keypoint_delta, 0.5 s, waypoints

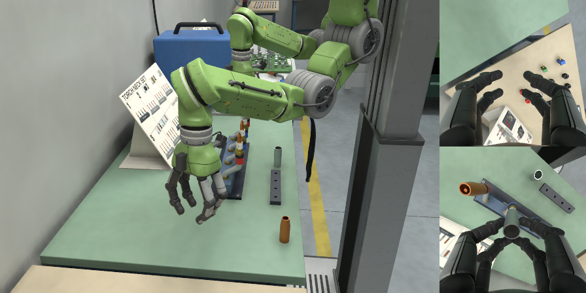R 54 435 1150, -3 100 -1, 46 0 -89, 20, tips 18 -19 146, 18 17 146, -18 4 146, -18 -7 146. L -59 452 617, -5 100 -6, 79 0 -61, 34, tips 18 25 147, 18 -25 146, -18 -25 146, -18 25 146. Base. Camera 652, -1 45 89, 100 3 0

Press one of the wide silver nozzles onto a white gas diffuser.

R501503500507499486494499512t500509497i500486494m500485492r500515493 L500500500t500500500i500500500m500501500r500499500 B500500500
